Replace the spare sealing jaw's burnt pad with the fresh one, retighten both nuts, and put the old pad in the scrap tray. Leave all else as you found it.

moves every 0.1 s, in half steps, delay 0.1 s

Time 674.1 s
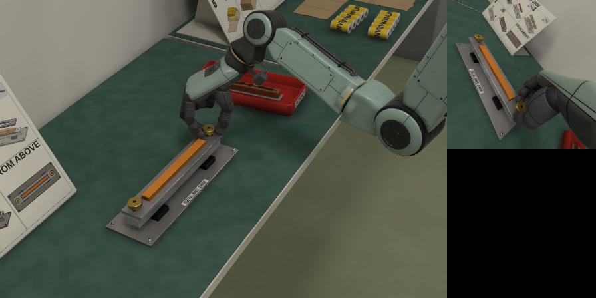C538 R487705535500600500400500504020t520536648i531575650m508575649r487548577e579668482

R498498500500512500500m500495498r500500497
R498500500500516500500m500494498r500500497
R500500500500520500500r500501497
R500500500500524500500
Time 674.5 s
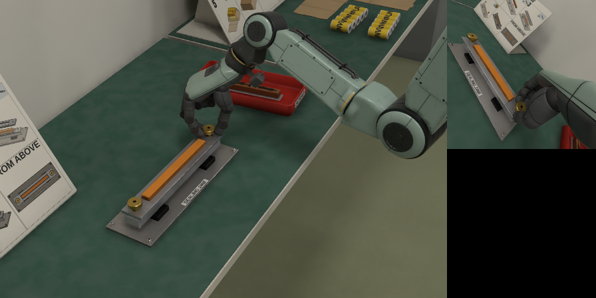C538 R487705535500600500401500515020t519536649i531574650m508575650r487549573e580669480

R500500500500528500500r500501497
R500500500500530500500
R500500502502530500500r500501497
R500500500502528500500
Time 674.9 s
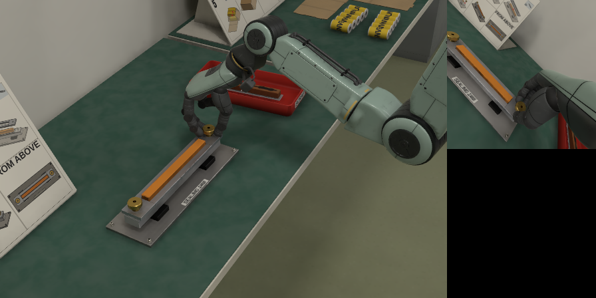C538 R487705535500600499407500536020t519536648i531574650m508575650r487550569e582670477

R500500500500530500500
R500500500500530500500r500501499
R502500500500530500500
R502500500500530500500
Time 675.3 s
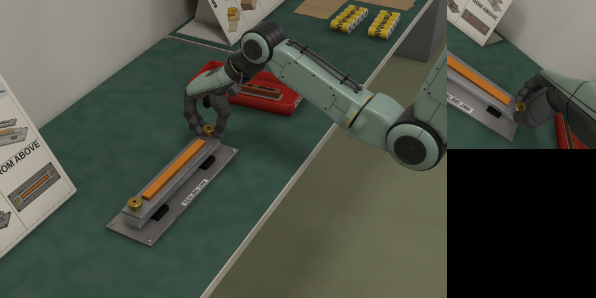C538 R487705535500600500417500556020t519536648i531575650m508575650r487551568e583670474

R500500500500528498500
R500500500500528498500
R502500500502530500500
R500500500502530500500
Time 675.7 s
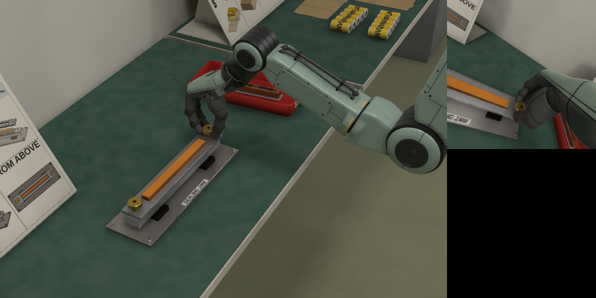C538 R487705535500600500432500573020t519536648i531575650m508575650r486551567e582670473

R500500500500530500500
R500498500500530500500
R500500500500528498500
R500500500500528498500
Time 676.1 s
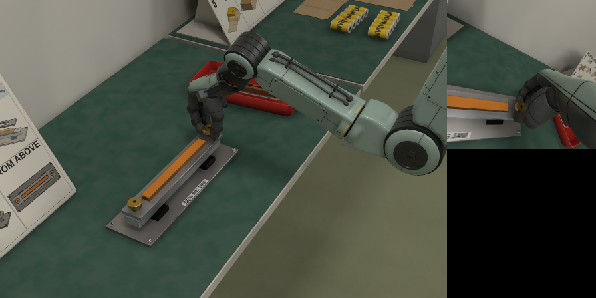C538 R487705535500600500451500587020t519536648i531575650m508575650r486551567e579670472

R500500500500530500500
R500500500500530500500
R500500500500528500500
R500500500500526500500
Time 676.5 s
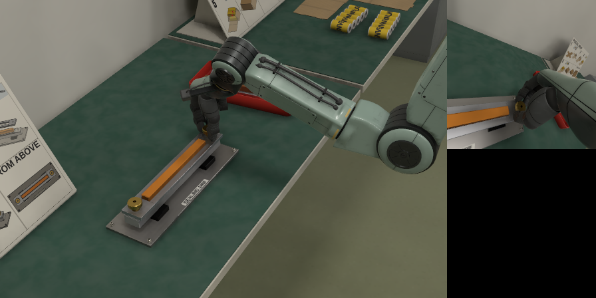C538 R487705535500600500472500596020t519536648i531575650m508575650r486551567e576669472

R500500500500522498500
R500500500500516498500t503510498
R500500500500512500500
R500500500500510500500
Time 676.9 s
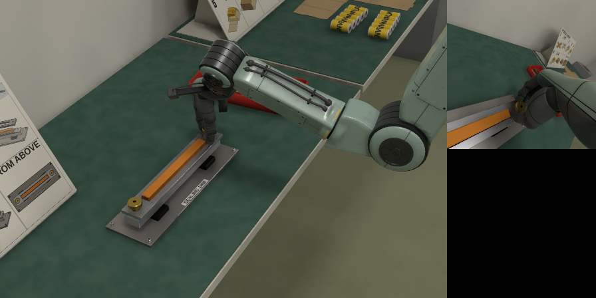C538 R487705535500600500487500599020t519536649i531575650m508575650r486551567e573668473

hold
hold
Rt501508498i500497499m500496498
Rt500503500i500499500m500499500
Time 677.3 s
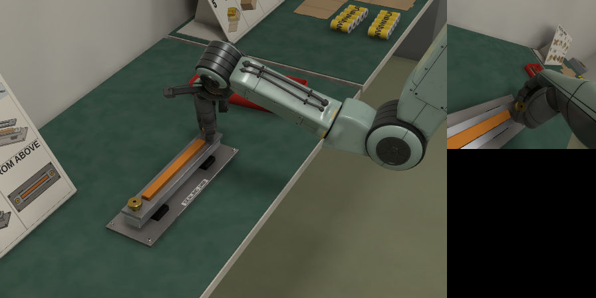C538 R487705535500600500490500599020t520536649i531575650m508575650r486551567e572668473

Rt500499500i500501500m500501500
hold
Rt500499500m500501500
Rt500499500i500501500
Rt500496500i500503500m500503500
Rt500493500i500507500m500507500r500499503
Rt500492500i500505500r500497507
Rm500504500r500497508
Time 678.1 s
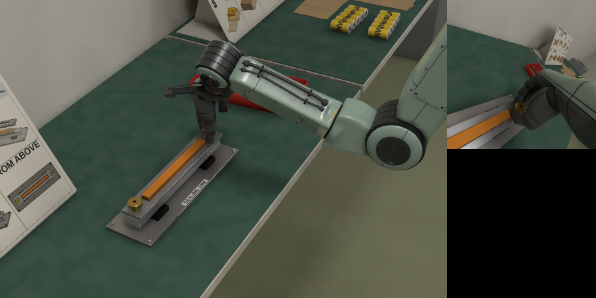C538 R487705535500600500490500599031t519531649i531581650m508581650r487551569e572668473

Rt500495500i500501500r500498507
Rt500497500r500500505
Rt500499500r500500504
R500500500500492500500
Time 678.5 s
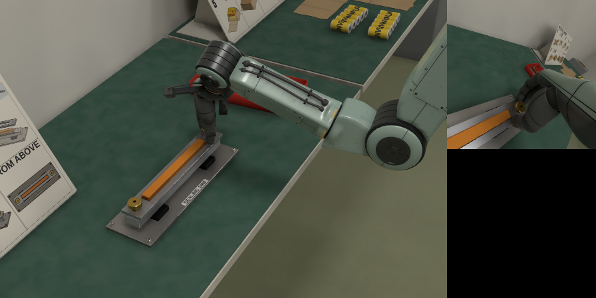C538 R487705535500600500490500599038t519526649i531583650m508584650r487548578e572668473

R500500500500484500500t500503500m500499500
R502500500500476500500t500508499i499498500m500497499r500501498
R500500500500466500500t501509498i499497499m500496498r500500496
R500500500500458500500t500505499i500498499m500498499r500500498
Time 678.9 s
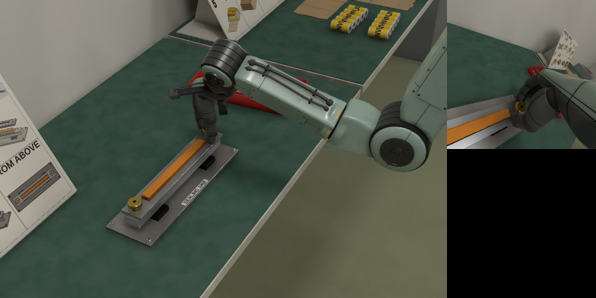C538 R487705535500600500475500597032t520531648i530582650m508582650r487549578e576669472

R500500500500450500500t500498500i500502500m500502500r500500501
R500498500500448502500t499494501i501504501m500504501r500500503
R502498500500448502500r500500503
R502498502500448502500t500496501
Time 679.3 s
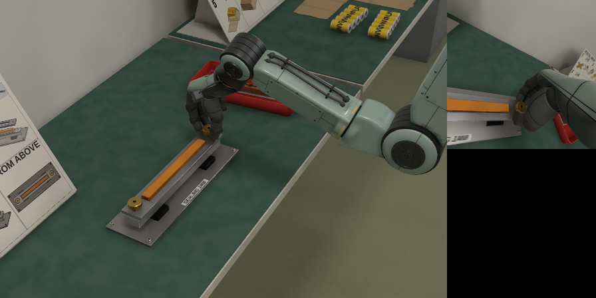C538 R487705534501600500441500581034t519530648i531583650m508583649r487548579e581670473

R502500502498448500500
R500500502498448500500
R500500502500448502500t500501500i500499500
R500500502500448502500
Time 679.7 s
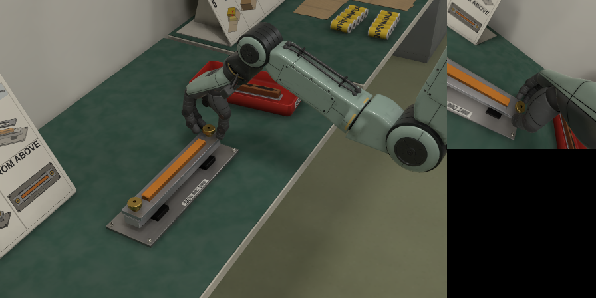C538 R487705535501600500414500551038t519527649i531584650m508584649r487548580e582670476

R500500502500448500500m500499500
R500500500500454500500
R502502500498462500500
R502500500498472500500
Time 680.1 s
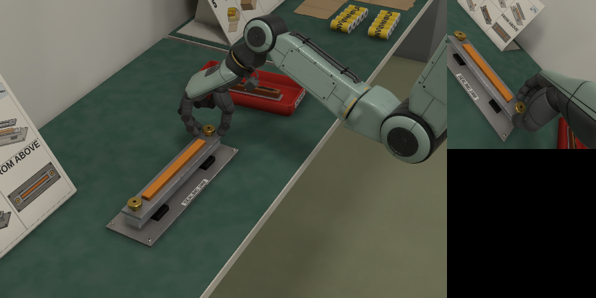C538 R487705535500600501401500516036t519528648i531583650m508583649r487548580e580669481

R500502500498482500500
R500500500500490500500
hold
hold
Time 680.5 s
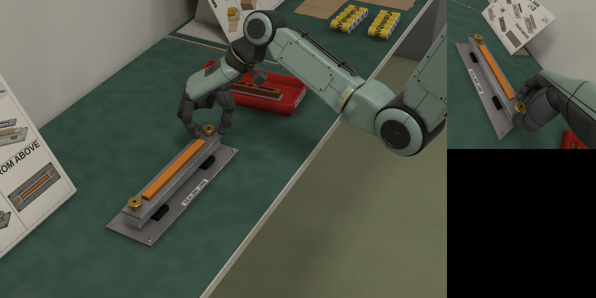C538 R487705535500600500400500503036t519528648i531583650m508583649r487548580e579668483

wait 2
Rt500504500i499498500m500498500r500500499
Rt501508498i499496499m500497499r500500496
Rt501511498i499494499m500495499
Rt501509498i500494499m500495499r500500496
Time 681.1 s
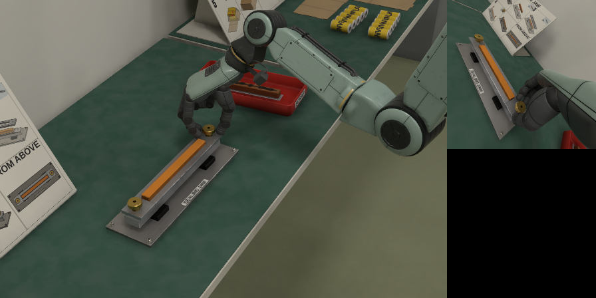C538 R487705535500600500400500504026t520535647i530579649m508580649r487548577e579668482

Rt500506499r500500497
R498498500t500506499i500497500m500497500r500500497
Rt500507499r500500497
R498498500500502500500i500497500m500497500r500501497
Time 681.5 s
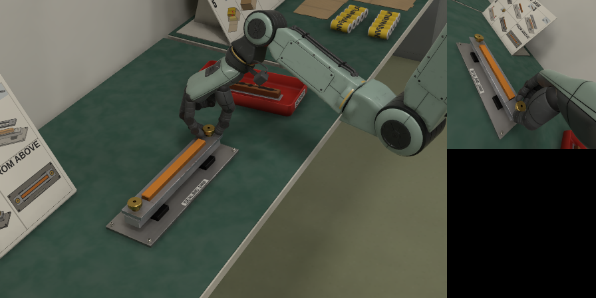C538 R487705535500600500400500504021t520537648i530576649m508577649r487548573e579668482

R500498500500506500500t500508498i500496499m500497499r500501497
R500500500500510500500t500509498m500496499r500501497
R498500502500514500500t501509498i499496499r500501497
R498500502500518500500r500501498
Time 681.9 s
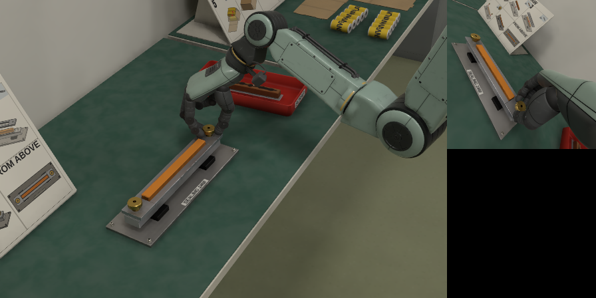C538 R487705535500600500401500511020t519537648i531575649m508576649r487550569e580668481

R500500500500522500500r500502499
R500500500500526500500t502510498r500502499
R498500500500530500500
R498500500500530500500
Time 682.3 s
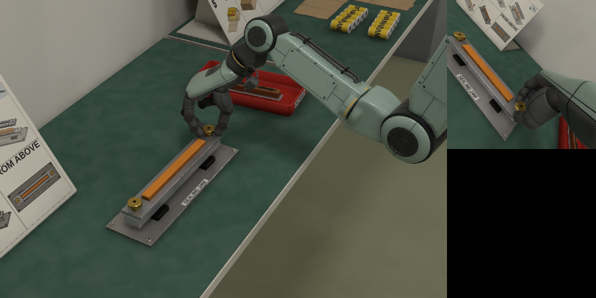C538 R487705535500600500405500530020t520537648i530575649m508576649r487552567e581669478

R500500500500530500500
R500500500502530500500
R498500500502530500500
R498500500500530500500
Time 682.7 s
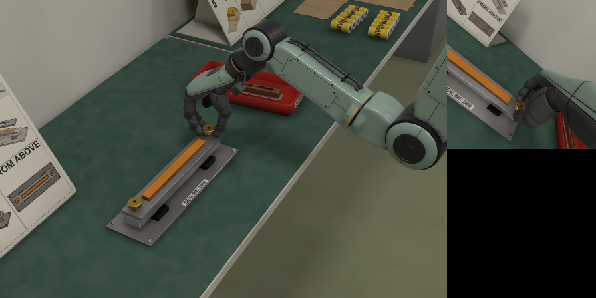C538 R487705535500600500414500551020t520537648i530575649m508576649r487552567e583670475

R498500500500530500500
R498500500500528500500
R498500502500528500500
R498500500502530500500
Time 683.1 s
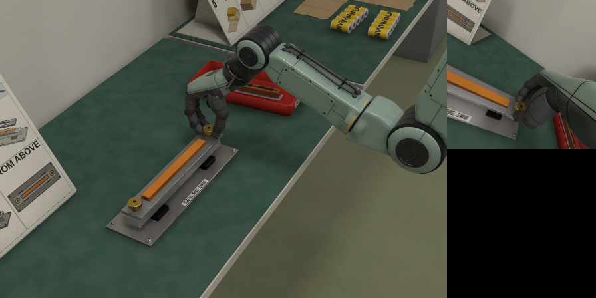C538 R487705535500600499428500569020t520537648i530575649m508576649r487552567e582670473

R500502500502530498500
R500502500500530498500
R500502500500530500500
R500502500500530500500
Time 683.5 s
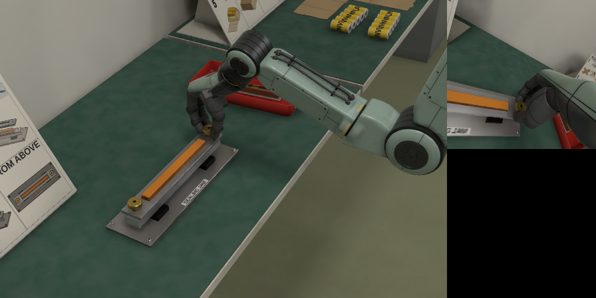C538 R487705535500600500446500584020t520537648i530575649m508576649r487552567e581670472

R500500500500530498500
R500500500500530498500
R500502500500528500500
R500502500500528500500
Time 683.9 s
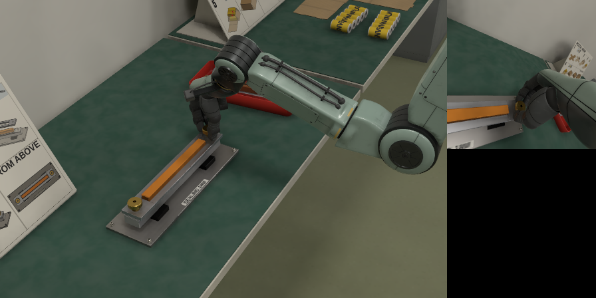C538 R487705534500600500466500594020t520537648i530576650m508576649r487552567e577669472

R500500502500526500500
R498502502500524498500
R500500500500520498500
R500500500500516500500
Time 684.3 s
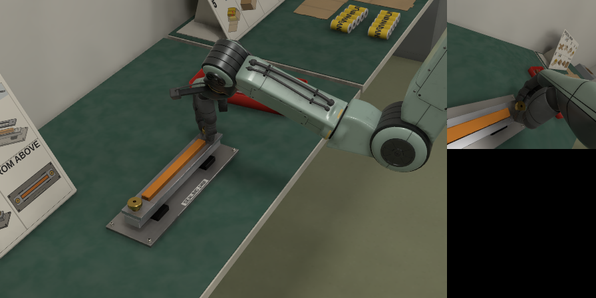C538 R487705534500600500484500599020t520537648i530576650m508576649r487552567e573668473

R498502502500512500500
hold
R500500500500502500500
hold
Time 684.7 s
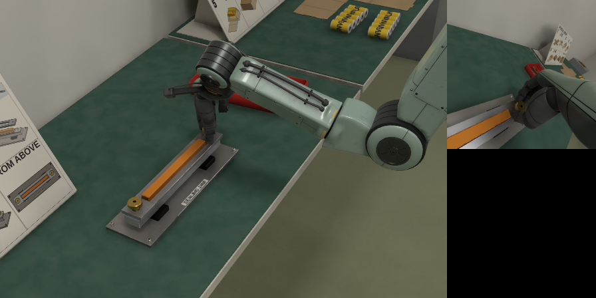C538 R487705534500600500490500599020t520537648i530576650m508576649r487552567e572668473

hold
Rt501505499i500498500m500498500
Rt500501500i500501500m500499500
Rt500499500m500501500
hold
Rt500499500i500501500m500501500
Rt500499500i500502500m500502500
Rt500495500i500505500m500506500r500500501
Rt500494500i500505500r500498505
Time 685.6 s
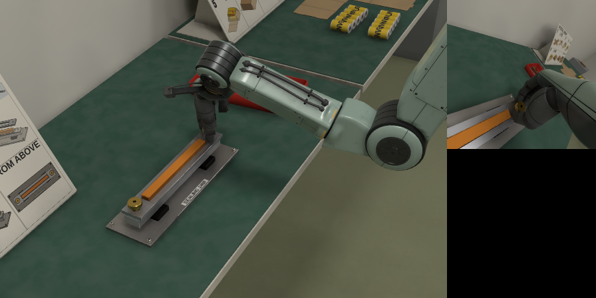C538 R487705535500600500490500599025t520535648i530578650m508579650r487552567e572668473

Rm500503500r500499506
Rm500501500r500499506
R500500500500496500500r500499506
R500500500500490500500r500498505
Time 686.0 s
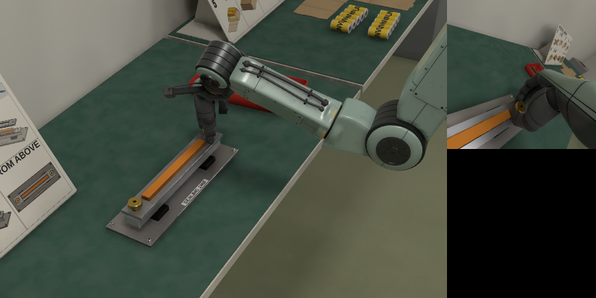C538 R487705535500600500489500599034t520529648i531583650m508583650r487551574e572668473

R502500500500482500500t500499500i500501500m500501500r500498504
R502500500500472500500r500499503
R500500500500464500500t500499500i500502500
R502500502500456500500i500501500
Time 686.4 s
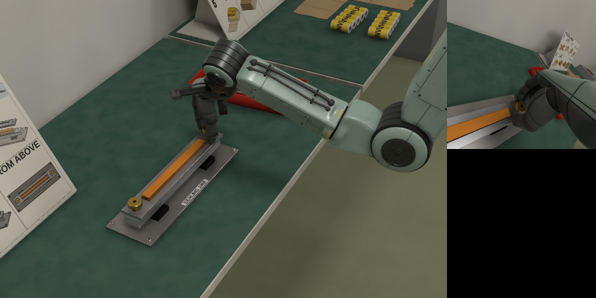C538 R487705534500600500473500596036t520529648i531583650m508584650r487548579e576669472

R502498500500450500500t500499500m500501500
R500498500500450502500
R500500500500450502500
R500500500500450500500
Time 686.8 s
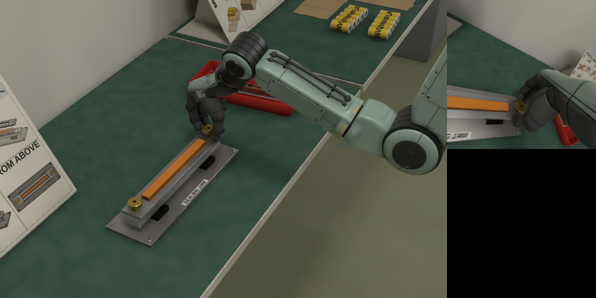C538 R487705534500600500439500579038t520528648i531584650m508585650r487548580e582670473

R500500500498450500500
R500500502498450502500
R500500502500450502500t500501500
R502500502500450500500t500505500i500498500m500498500r500500498
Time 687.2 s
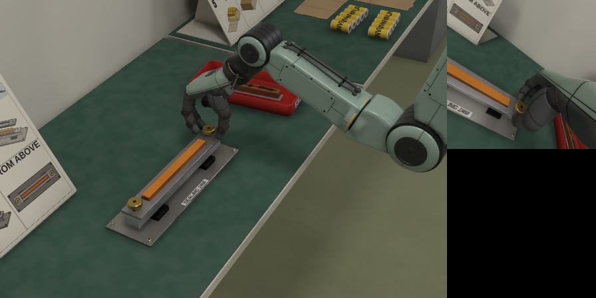C538 R487705535500600500414500550038t520528648i531584650m508585650r487548580e582670476

R502500502498454500500t500501500i500501500m499500500r500500499
R500500502498462502500t500504500i500498500m500498500
R500500500500470500500t500498500i500500501m500499500r500500501
R500498500500478500500i500499500m500499500
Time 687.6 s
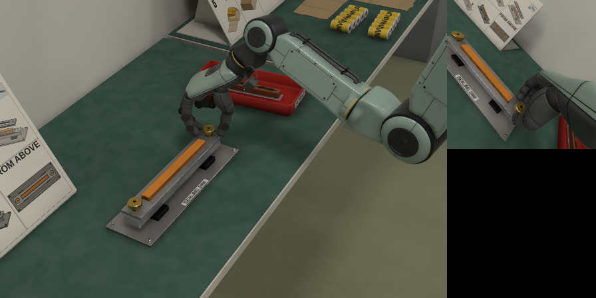C538 R487705535500600500402500520033t520531648i531583650m508584650r487548579e580669480

R500500500498486500500
hold
hold
hold
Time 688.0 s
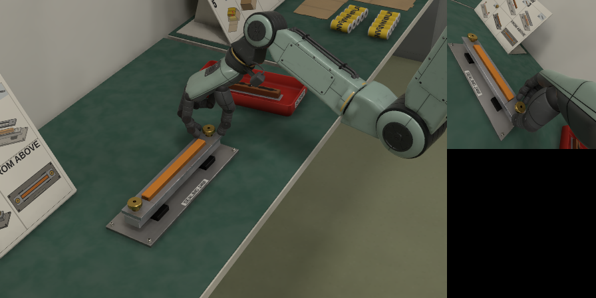C538 R487705535500600500401500511035t520529648i531583650m508583650r487548580e580668481

Rt500501500
Rt500506499i500498499m500498499r500500499
Rt500502500i500498500m500497500r500500501
Rt500505500i500495500m500494500
Rt500506501i500492501m500492501r500500501
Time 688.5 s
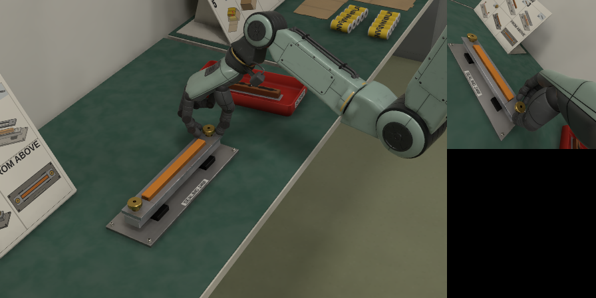C538 R487705535500600500401500511029t520532648i531580650m508580649r487548580e580668481

Rt500500501i500499500m500501500
Rt500503499i500500499m500500499r500500498
Rt501509497i499499499m500498498r500500496
Rt501514496i499496499m500494498
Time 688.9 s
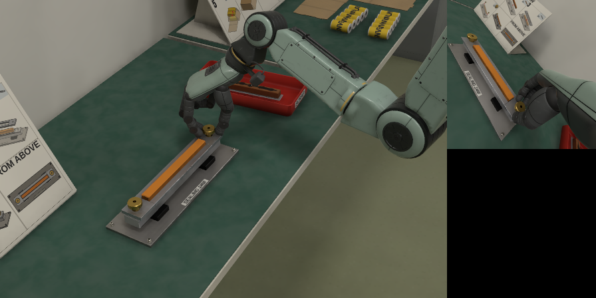C538 R487705535500600500401500511023t520535648i530577649m508577649r487549578e580668481

Rr500500496
Rt501513497i500495499m500495499r500500497
R498500500i500494499r500500497
R498500500502502500500t501513497m500494499r500500497
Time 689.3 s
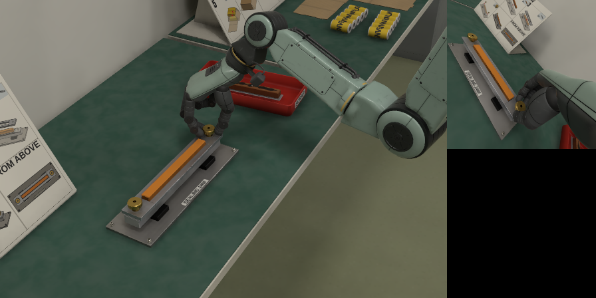C538 R487705535500600500401500511020t520536648i531576649m508576649r487549574e580668481

R498500500502506500500r500501497
R498500500500510500500t501514496r500501497
R500500500500514500500r500501497
R500500498500518500500
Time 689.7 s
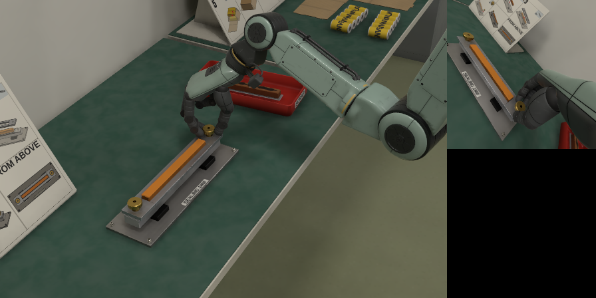C538 R487705535500600500402500518020t519536648i531575649m508575649r487550570e581669480

R498500500500522500500r500501498
R498500500500524500500
R498500500500528500500
R498500500500530500500t503514496m499494497r500501499
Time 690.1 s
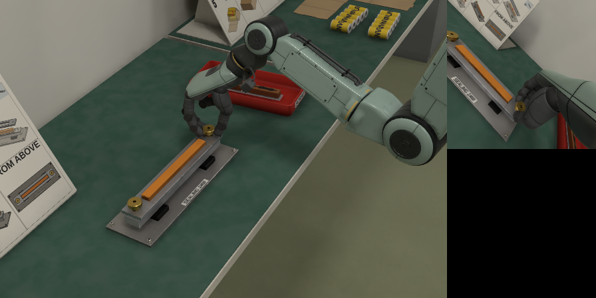C538 R487705535500600500407500536020t519536648i531575649m508575650r487551568e582670477

R498500500500528500500
R498500500500528500500
R498500500500530500500
R498500500502530500500
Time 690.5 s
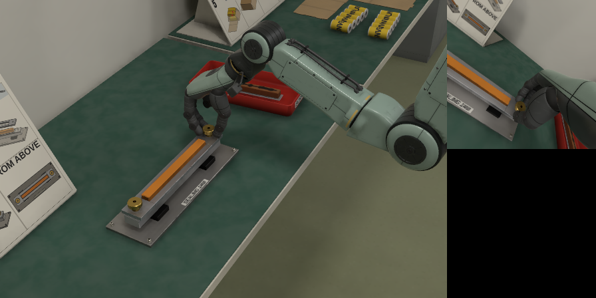C538 R487705535500600499417500556020t519536648i531575649m507575649r487551568e583670475

R498500500502530498500
R500500500500530498500
R500502500500528500500
R500502500500528500500
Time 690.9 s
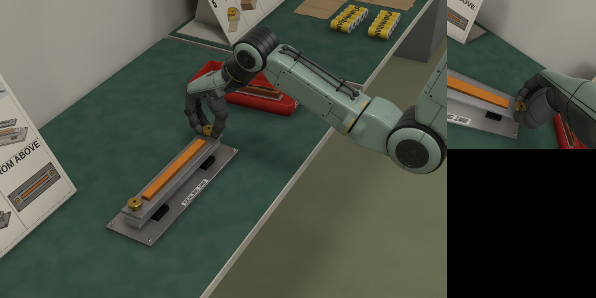C538 R487705535500600500432500573020t519537648i531575649m507575649r487551568e582670473

R500500500500530500500
R500500500500530500500
R498500500500528498500
R498500500500528498500
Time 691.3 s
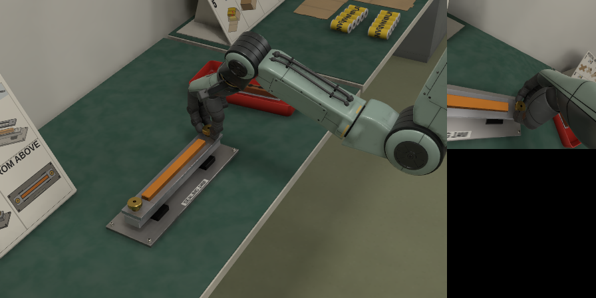C538 R487705535500600500450500587019t520537648i531575650m507575649r487551568e580670472

R498500500500530500500
R498500500500528500500
R498502500500526498500
R500500502500524498500
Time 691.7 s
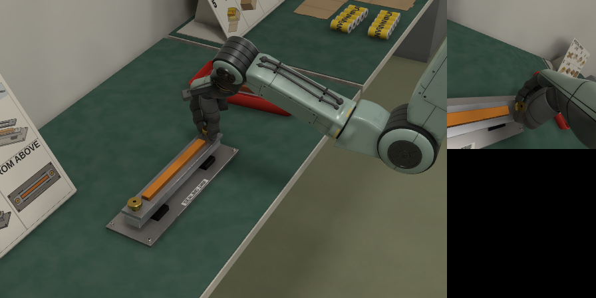C538 R487705535500600500470500595019t519537648i531575650m507575649r487551568e576669472

R500500500500520500500
R500502500500514500500
R500502502500510500500
R500500500500508500500
